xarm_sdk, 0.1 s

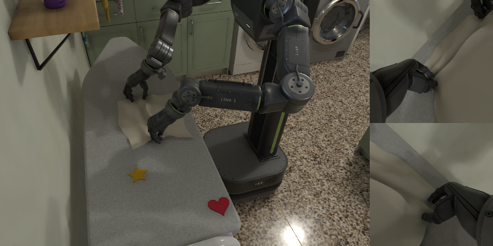R 594 158 893, 1 0 -100, 100 -9 1, 32, tips 13 18 105, 18 61 106, 4 65 106, -11 63 104, -24 63 93. L 561 374 891, 1 0 -100, -100 9 -1, 0, tips 16 -40 103, 18 -51 105, 4 -34 103, -11 -40 103, -23 -41 92. Camera 656 1025 1563, -20 -70 -69, -96 28 -1
right.set_servo_cartesian([593.5, 158.3, 892.5, 179.5, -0.2, 84.8])
right.set_gripper_position(340)
right.move_thumb(12.6, 18.2, 105.0)
right.move_index(17.6, 60.7, 106.2)
right.move_middle(3.6, 65.4, 105.9)
right.move_ring(-11.0, 62.7, 103.7)
right.move_little(-24.2, 63.3, 93.2)
left.set_servo_cartesian([560.6, 374.3, 891.1, -179.2, -0.1, -95.2])
left.set_gripper_position(0)
left.move_thumb(16.5, -39.6, 103.2)
left.move_index(18.1, -50.9, 104.6)
left.move_middle(4.0, -34.0, 102.6)
left.move_ring(-10.5, -39.7, 102.6)
left.move_little(-22.8, -41.3, 92.0)

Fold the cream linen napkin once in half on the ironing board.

right.set_servo_cartesian([596.6, 157.9, 890.5, 179.6, -0.1, 84.8])
right.set_gripper_position(749)
right.move_thumb(12.6, -3.8, 104.0)
right.move_index(17.7, 82.7, 104.2)
right.move_middle(3.6, 81.4, 104.9)
right.move_ring(-10.0, 74.7, 102.7)
right.move_little(-24.2, 77.3, 91.2)
left.set_servo_cartesian([561.2, 374.5, 889.6, -179.3, -0.1, -95.2])
left.move_thumb(20.2, -75.3, 76.2)
left.move_index(16.5, -29.3, 94.5)
left.move_middle(4.6, -26.8, 97.5)
left.move_ring(-10.5, -39.6, 102.6)
left.move_little(-22.8, -41.9, 92.0)
